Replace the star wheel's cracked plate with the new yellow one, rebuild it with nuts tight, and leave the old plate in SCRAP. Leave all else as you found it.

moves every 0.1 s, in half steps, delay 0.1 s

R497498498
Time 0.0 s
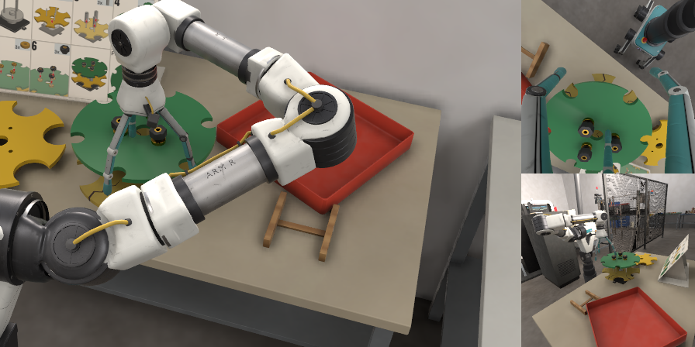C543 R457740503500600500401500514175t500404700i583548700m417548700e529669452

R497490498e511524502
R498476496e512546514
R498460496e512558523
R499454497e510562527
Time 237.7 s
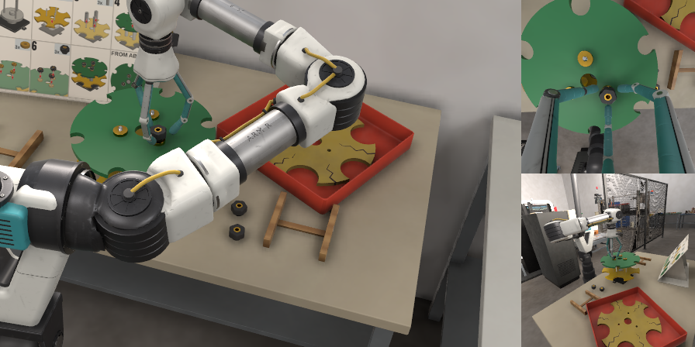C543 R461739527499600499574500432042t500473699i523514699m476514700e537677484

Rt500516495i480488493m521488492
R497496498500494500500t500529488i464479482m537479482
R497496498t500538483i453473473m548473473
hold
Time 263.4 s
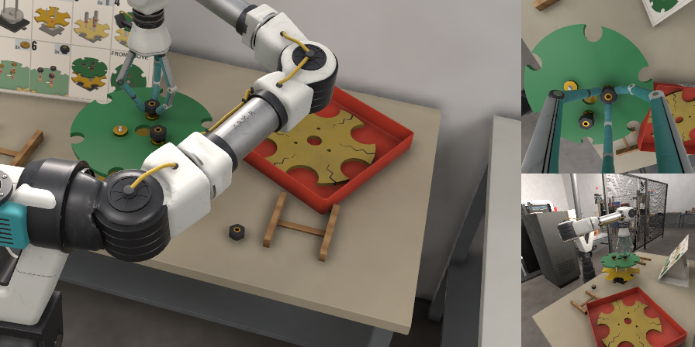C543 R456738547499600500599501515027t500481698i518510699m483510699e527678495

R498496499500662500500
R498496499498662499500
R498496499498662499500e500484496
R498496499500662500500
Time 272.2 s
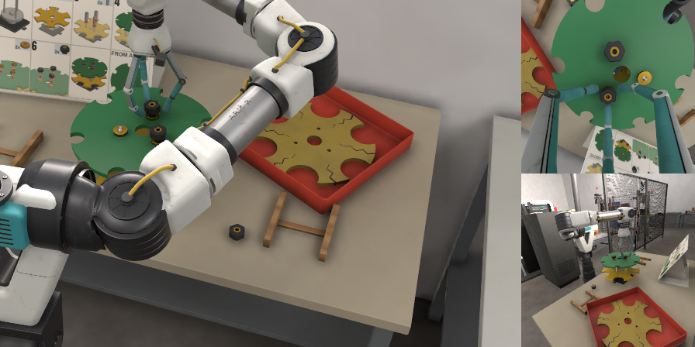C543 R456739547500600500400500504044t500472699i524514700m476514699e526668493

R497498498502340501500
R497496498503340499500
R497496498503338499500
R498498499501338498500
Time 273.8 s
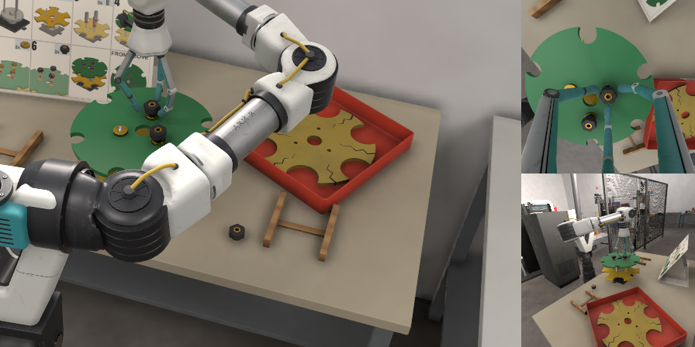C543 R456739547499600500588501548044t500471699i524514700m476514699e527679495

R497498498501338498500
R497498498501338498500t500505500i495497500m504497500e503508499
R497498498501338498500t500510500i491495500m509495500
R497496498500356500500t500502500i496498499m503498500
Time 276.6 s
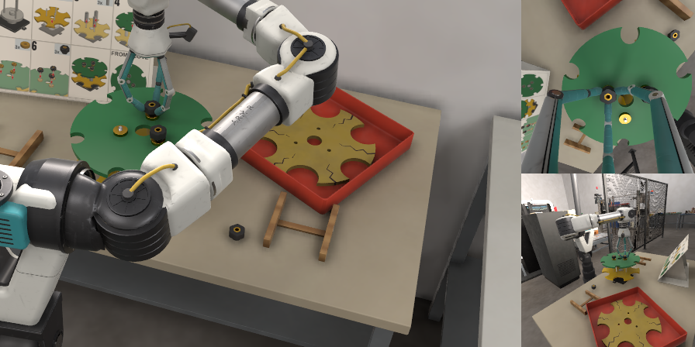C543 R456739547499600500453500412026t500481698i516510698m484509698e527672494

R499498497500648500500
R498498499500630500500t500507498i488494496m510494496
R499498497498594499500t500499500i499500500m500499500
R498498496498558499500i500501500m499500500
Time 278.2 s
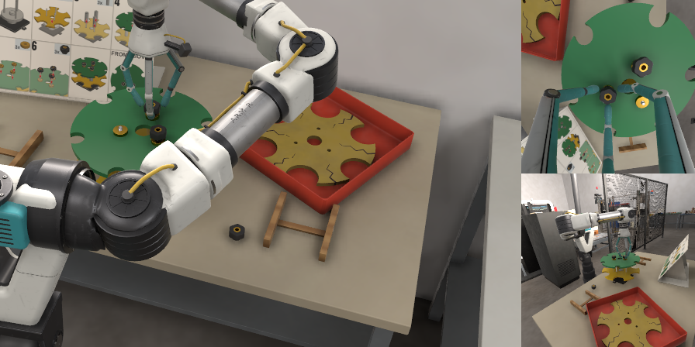C543 R456739547499600500421499439043t500473699i524514699m476514699e527671493

R497498498500364500500
R497498498500364500500e504516500
R498498499502366501500
R498498499502366501500
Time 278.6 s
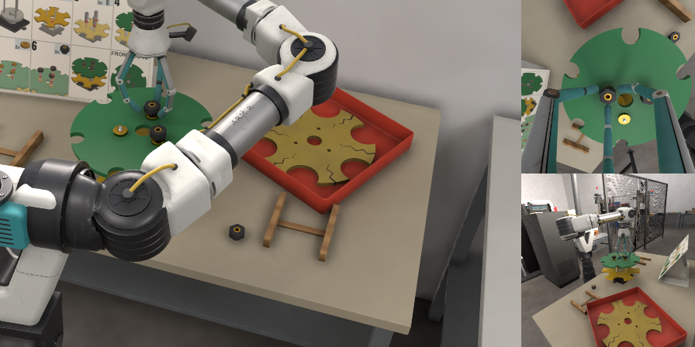C543 R456739547499600500484500401043t500472699i524514700m476514700e527674494

R498498499503366499500
R498498499503372499500t500502501i497499500m503499500
R497498498501402498500t500507501i492496500m508496500
R497496498500440500500t500510500i495497500m505498500
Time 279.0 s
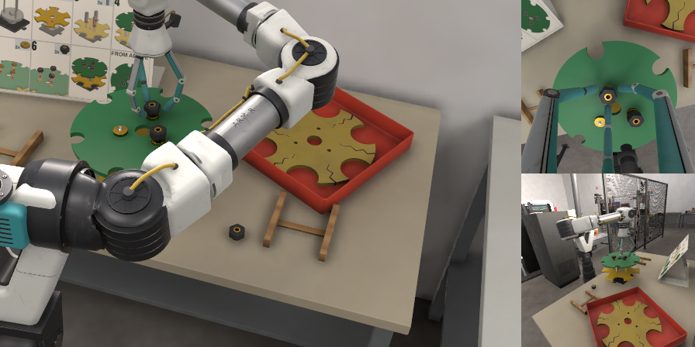C543 R456739547499600500555501416042t500472699i524514700m476513700e527676494

R497496498500472500500t500506500i496497500m505497500e500500500
Rt500503499i496497499m504497499
Rt500513495i482489493m518489493
Rt500524490i470482486m530483486
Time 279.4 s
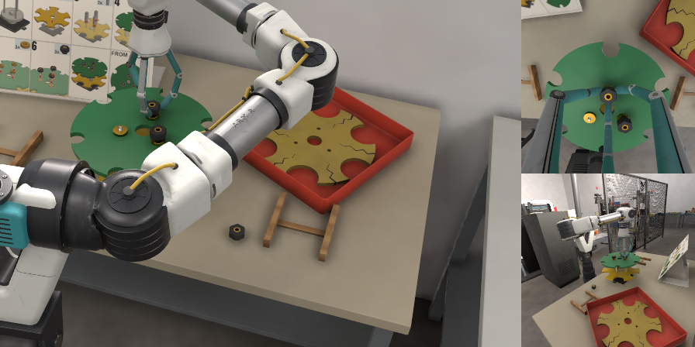C543 R456739547499600500575501433029t500479700i518511700m482510700e527676495

Rt500526490i467481485m532482485
Rt500527489i465480483m534481483
Rt500529489i462478481m537479481
Rm537478481
R499496497500512500500t500529488i461477480m538478480
R499496497500534500500
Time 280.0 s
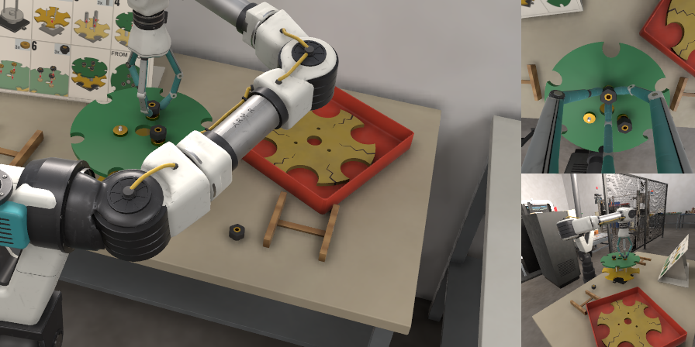C543 R456739547499600500575501433025t500482698i517510699m484510699e527676495

R499496497500552500500
R499496497500564500500
R499496497500570500500t500530488i458479479m537476480
R499496497500572500500
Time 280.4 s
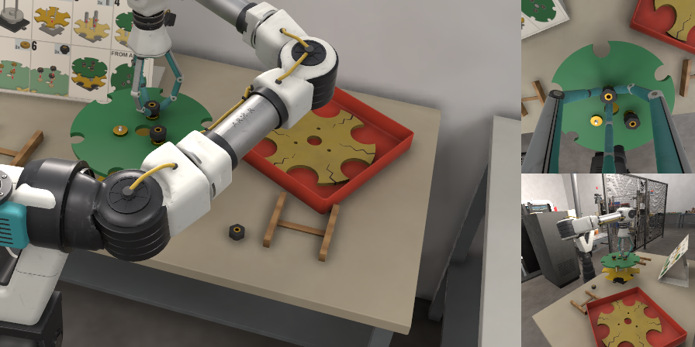C543 R455739547499600500554500416025t500482698i518508699m486511698e527676495

R499496497500572500500i457481479m535474480e503490495
R499496497500572500500
R499496497500572500500i457482479m534474481
R499496497500572500500
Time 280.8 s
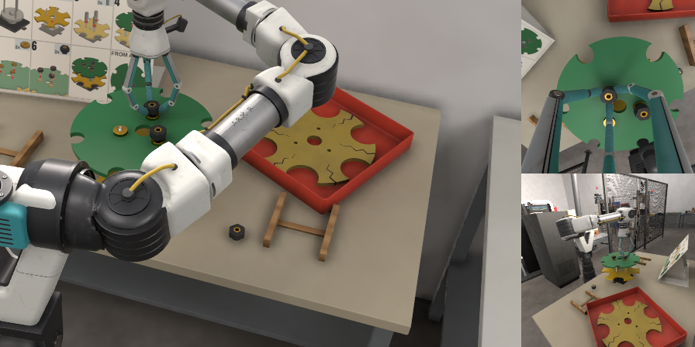C543 R455739547499600500513500401025t500482698i519507699m486511698e527674494

R499496497500572500500i457484479m533473481
R501496498498574499500
R502496497498566499500t500529488i455486479m531471481
R502496497500552500500
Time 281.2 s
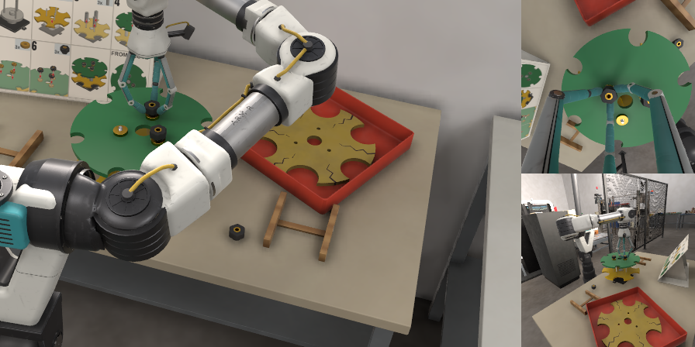C543 R455739547499600500480500402025t500482698i520506699m488513698e527674494

R500496496500538500500i454488479m529469481
R500496496500532500500
R500496496500528500500t501530488i452488478m530467480
R500496496500528500500t501530488i451489478
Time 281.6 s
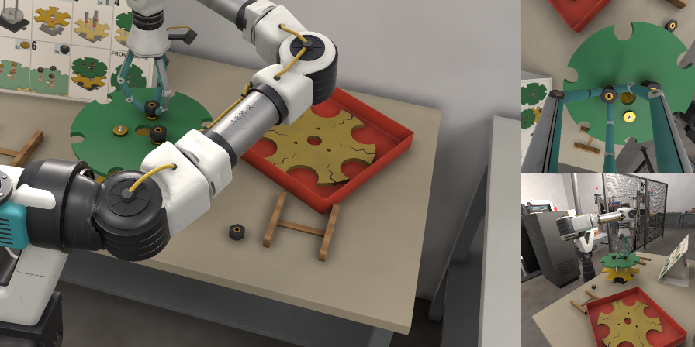C543 R455739547499600500460500408025t500482698i520506699m488513698e527673494

R498498496500498500500t501530488m530466480
Rt501530488i450490477m529465480
hold
hold
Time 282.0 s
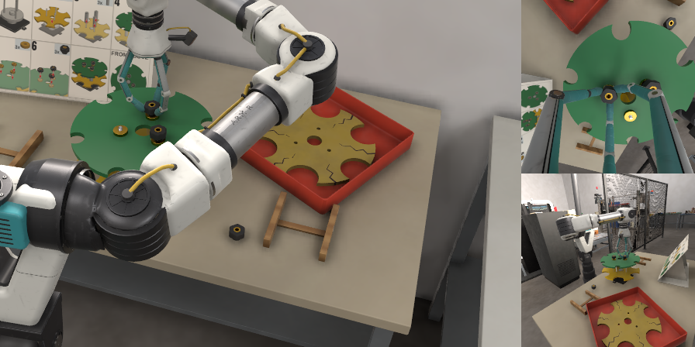C543 R455739547499600500460500409025t500482698i519507699m487512698e527673494

hold
Rt501525491i459488482m528474484
R499498497500502500500t500510497i484497495m510489495
Rt500499500i500501500m499500500
R499494497t500499500i501501500m499500500
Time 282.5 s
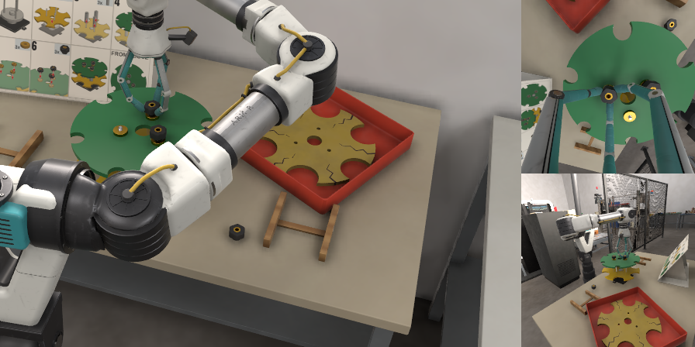C543 R455739547499600500460500408027t500481698i520507699m487512699e527673494

R499480497t500499500i501501500m498500500
R499462497t500499500i501501500m498500500
R506442490500492500500t500496500i503503500m495502500
R518430478501480498500t500493500i503504500m492502500
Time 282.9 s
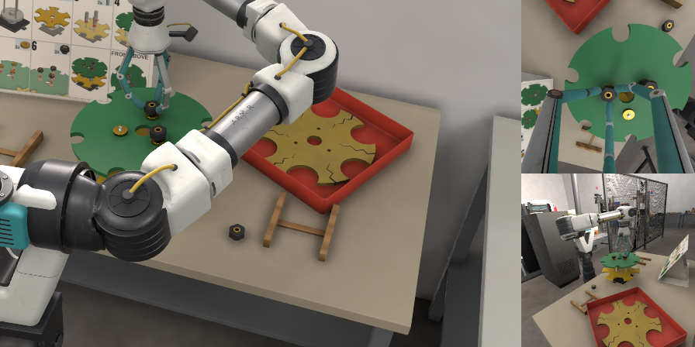C543 R456736547499600500460500408032t500478698i522509699m483513699e527673494

R545436452501464498500t500495500i502504500m493501500
R573452425500450500500t500498501
R595474403500440500500i500502500
R610494391500434500500t500500501e596530383
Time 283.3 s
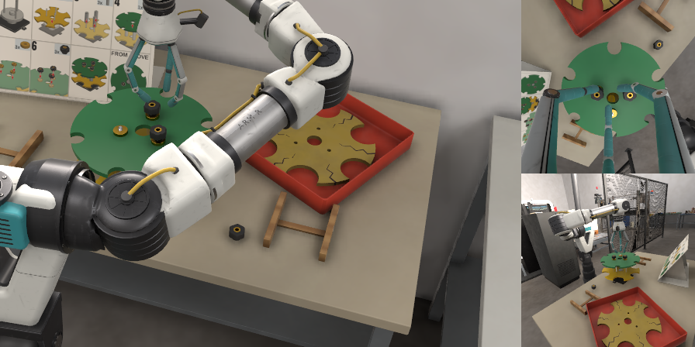C543 R464727539499600501479500402043t500472699i524513699m476515699e532670488

R614510387501434498500e591536371
R614524387499432497500t500499500e588546361
R610542391498432499500m500500501e577552355
R604562397498432499500
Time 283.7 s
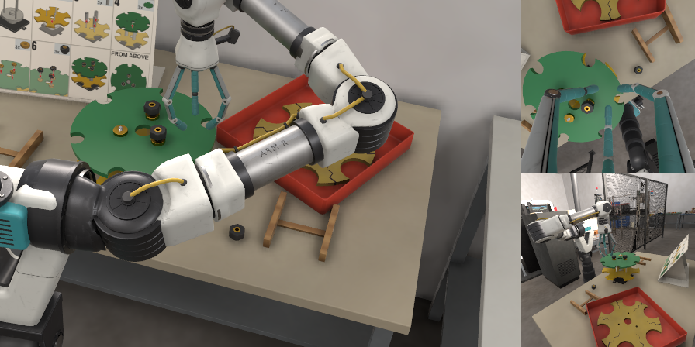C543 R483729522499600501516501401044t500472700i524514699m476515699e547675468

R590586407498434499500
R577608418499434497500
R561628434499432497500
R546642451499432497500
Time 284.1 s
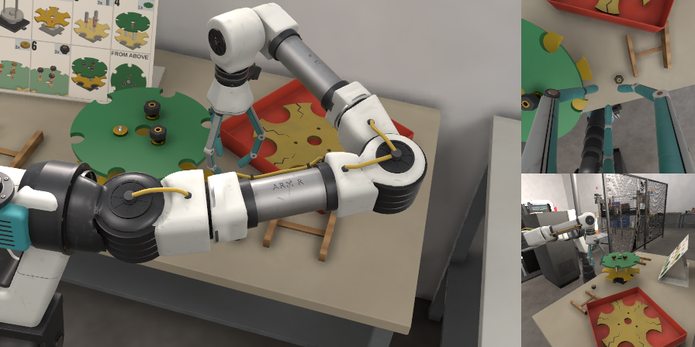C543 R498743507499600501551501414044t500471700i524514699m476515700e557685445

R530646465498434499500
R519638476498438499500
R508614486500452500500
R502582492500470500500
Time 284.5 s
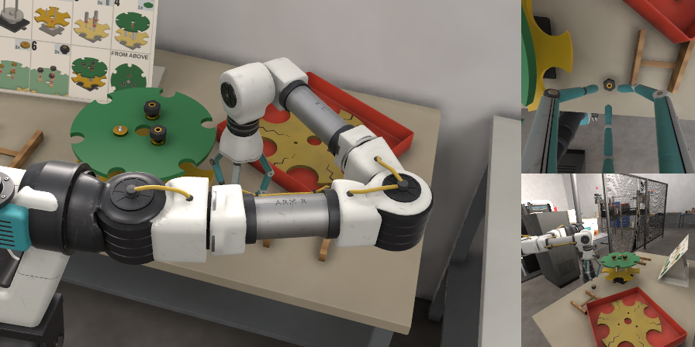C543 R503767502500600499578500438044t500471700i524514699m476515700e559692434

R499548495
R499522497503494499500
hold
hold
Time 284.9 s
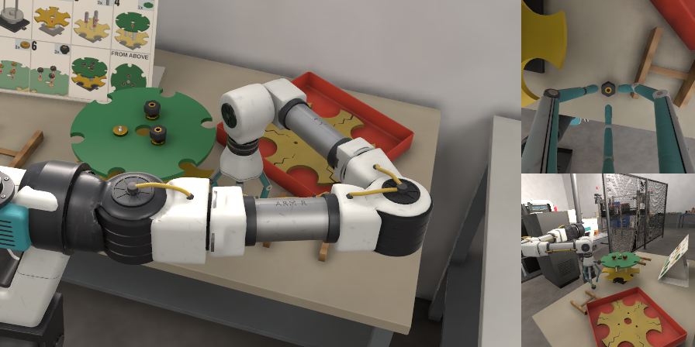C543 R504775501500600500584500446044t500471700i524514699m476515700e559695433

R497498498500500500500
hold
R496508500
R497524501498498499500
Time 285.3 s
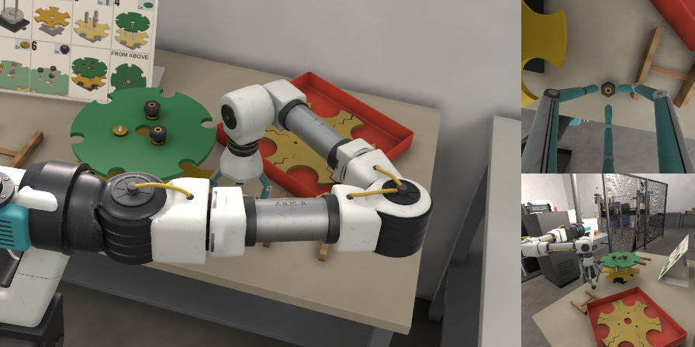C543 R504775501500600500584500446044t500471700i524514699m476515700e559695432

R497538501
R497542501
R498534499t500506500i496497500m505496500
Rt500511500i491495500m509494500
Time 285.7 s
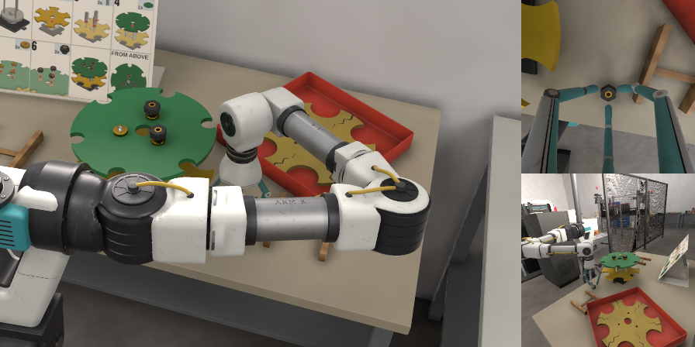C543 R504781502500600499584500446044t500471700i524514699m476515700e559696434

Rt500505499i494497499m506496498
Rt500501500i499500500m502499500
Rt500505499i495497499m506496498
R498498499500498500500t500513496i486492495m516491495
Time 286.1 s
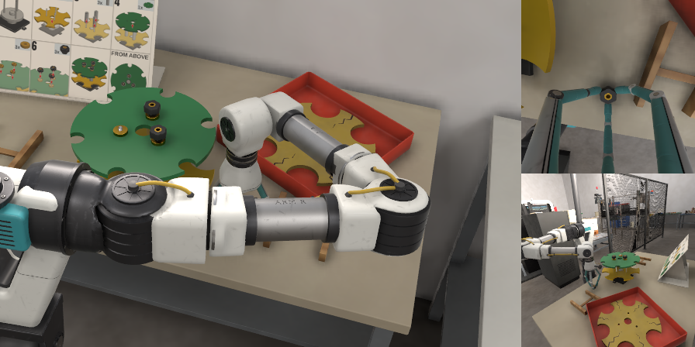C543 R504783502500600499584500446030t500478699i519511699m482510699e559696434

Rt500519493i477487491m524486490
Rt500519493i476486490m525486489
Rm525485490
R497494498t500517495
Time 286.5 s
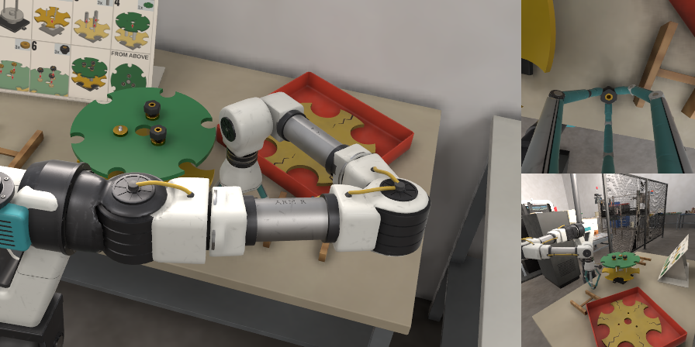C543 R504783502500600499585500447026t500482698i517510699m484510699e559696434

R497480498i476486490
R497456498500496500500m524485490
R496420500500470500500e503482488
R491386504502440501500e501472494
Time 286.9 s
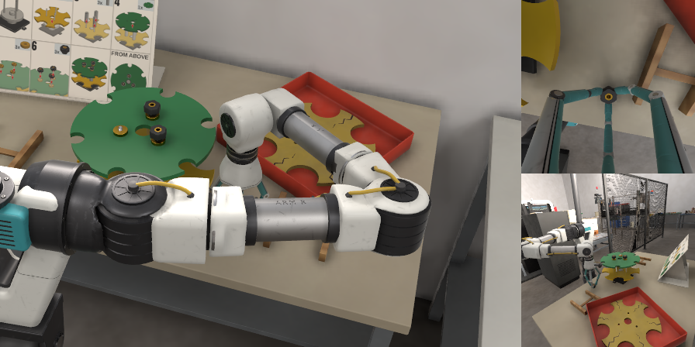C543 R504779501500600499586500449026t500482698i517510699m484510699e559696434

R483358506500406500500
R472344511500384500500
R456340518500370500500
R442344526500364500500
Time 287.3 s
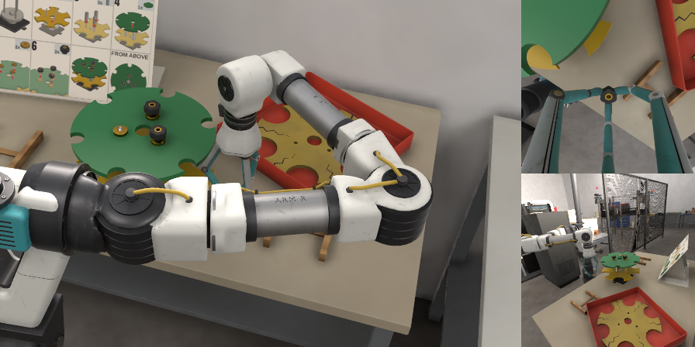C543 R501758503500600500600500497025t500482698i517510699m484510699e559691435

R421356534500362500500
R402372544499360497500
R382396553499360497500e447442639
R366420560500360500500e433448644
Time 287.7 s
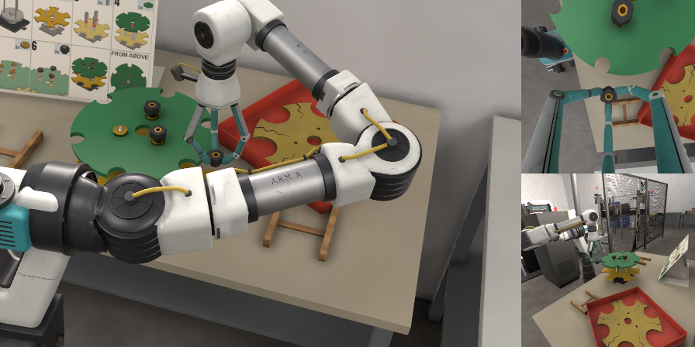C543 R489735509500600500574500568026t500482698i517510699m484510699e555683451

R356448565500360500500e424458643
R348470570500360500500e411470645
R346490571500360500500e400482640
R347504569500362500500
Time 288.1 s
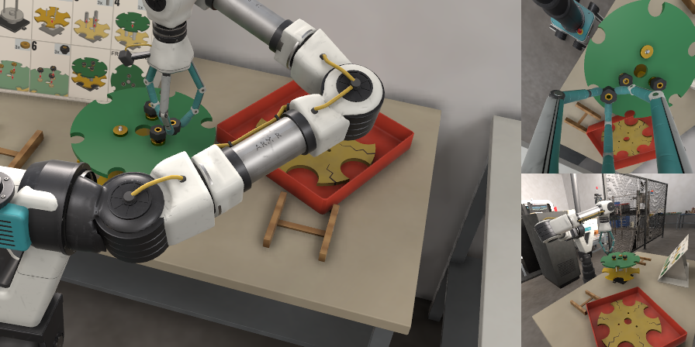C543 R463727522501600500495500600025t500482698i517510699m484510699e538674482

R361520561502368501500
R381530555501378503500
R417538537501410503500
R454540519502446501500
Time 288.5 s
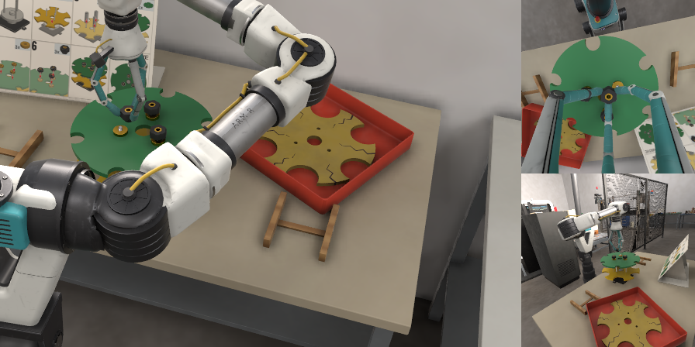C543 R445730531500600499438501578026t500482698i517510699m484510699e525675496

R480530507
Ri475487490
hold
hold
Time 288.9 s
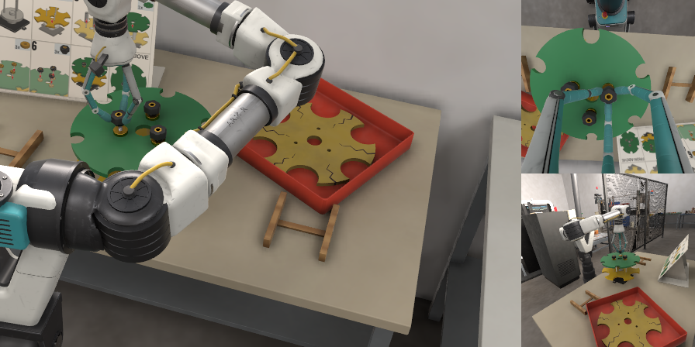C543 R441735533500600500426500567026t500482698i517511699m484510699e521679500

hold
hold
R499502497500492500500
R499506497500488500500
R499512497500488500500e508506495
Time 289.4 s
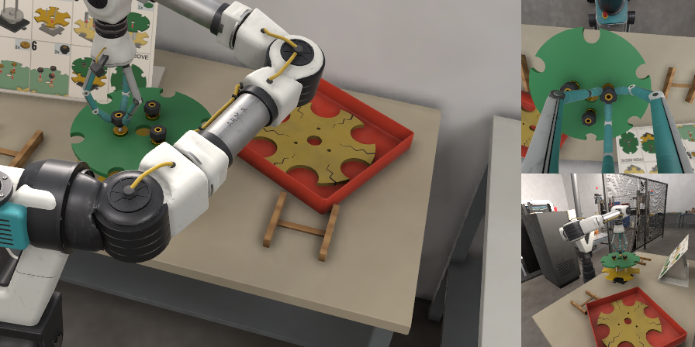C543 R441735533500600500424500566026t500482698i517511699m484510699e522679500

R499514497500500500500e508506495
R498510496500544500500e506496494
R497504498500592500500
R497498498500626500500
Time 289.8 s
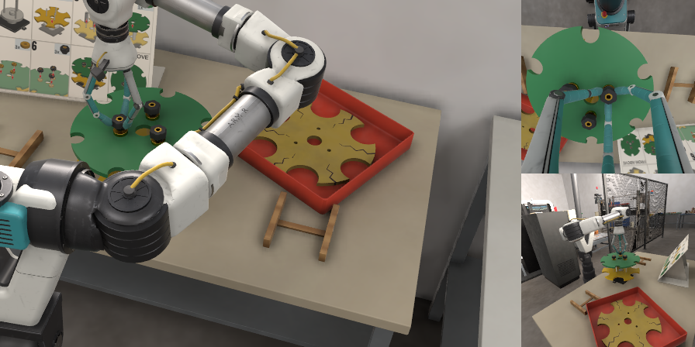C543 R441738532500600500431500572025t500482698i517510699m484510699e522680500

R497498498500642500500
R497498498500650500500e503488495
R497498498500652500500
R497498498500652500500e505480491
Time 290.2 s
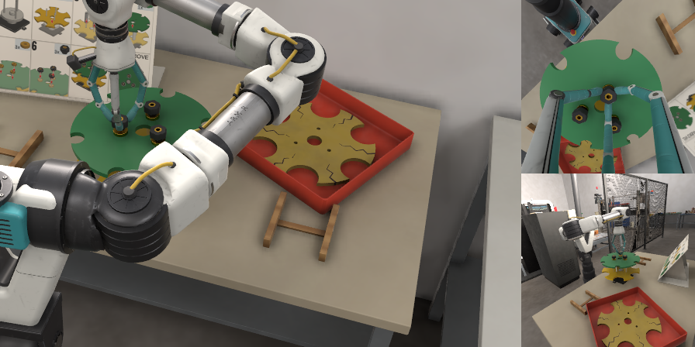C543 R441738532500600500501500600026t500482698i517510699m484510699e522677499

R498498499500652500500
R498498499500652500500
R498498499500654500500
R498498499500654500500e506482490
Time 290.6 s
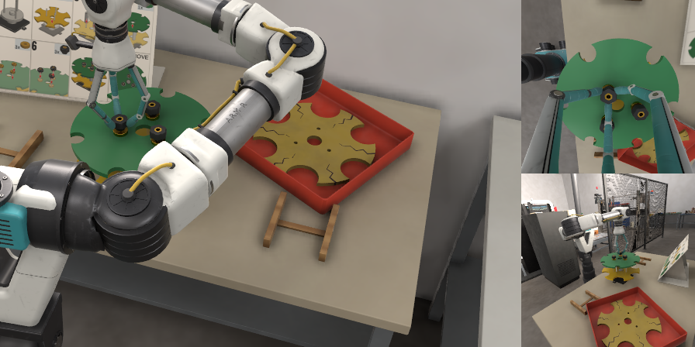C543 R441738532500600500576500566026t500482698i517510699m484510699e522674499

R498498499500652500500
R498498499502652501500
R499498497502652501500e504480489
R499498497500654500500
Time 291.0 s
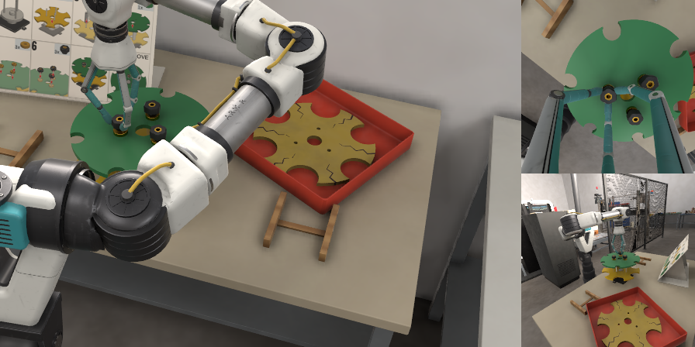C543 R441738532500600500599500487026t500481699i517510699m484510699e522671498

R498498499500654500500e502474489
R498498499500652500500
R498498496500652500500
R498498496500652500500e502476489
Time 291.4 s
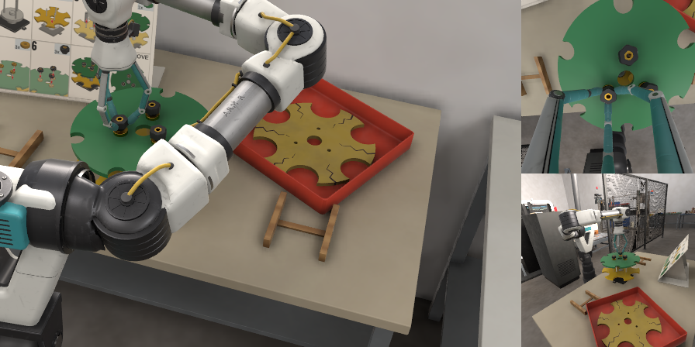C543 R441738533500600500555500417025t500481699i517510699m484509699e522667496

R498498496500652500500
R498498496500652500500
R498498496500652500500e497472489
R498498496500654500500i475489490m525487490
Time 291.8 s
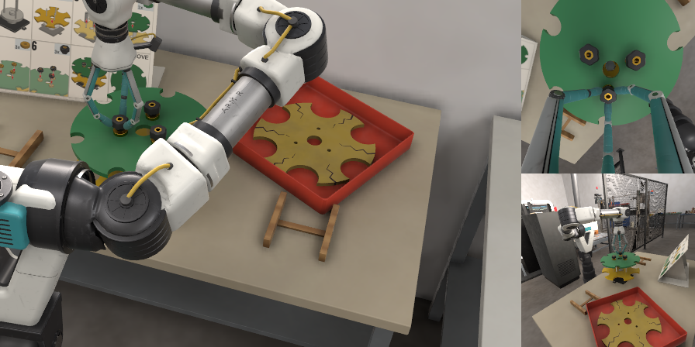C543 R441738533500600500474500403025t500481699i517510699m484509699e521663495

R498498496500654500500
R498498496500654500500
R498496496500652500500e494466487
R497494498500654500500
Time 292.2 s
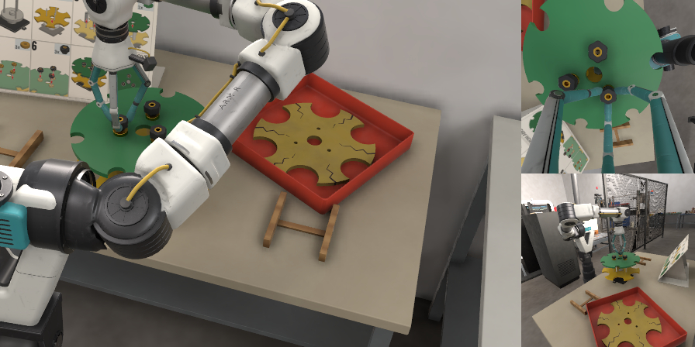C543 R441738533500600500410500456025t500481699i517510698m483510699e521658493

R495492497499646502500
R497492498499608502500
R497492498500562500500
hold
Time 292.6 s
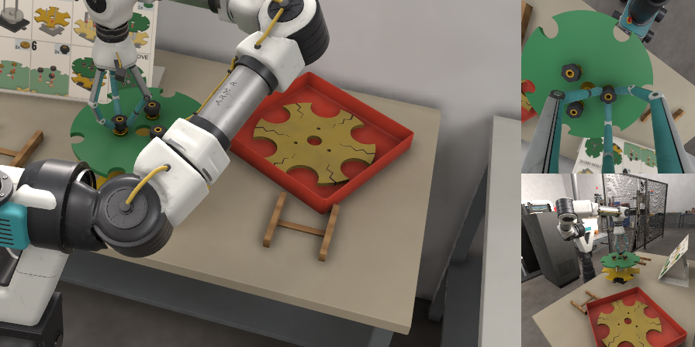C543 R441738533500600500404500530026t500481699i517510699m484510699e519652491

hold
hold
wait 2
R495496497500498500500t500509498i487494496m513493496
R495496497500496500500t500501500i500500501m500500501
